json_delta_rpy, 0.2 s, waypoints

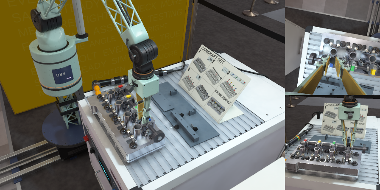R 855 197 196, 0 0 -100, -100 -4 0, 25. Camera 1572 -217 995, -67 39 -63, 50 87 0

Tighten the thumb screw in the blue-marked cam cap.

{"arm": {"position": {"x": 0.4, "y": 1.3, "z": -3.0}, "rotation": {"roll": 0.0, "pitch": 0.0, "yaw": -22.0}, "grip": 0.00}}
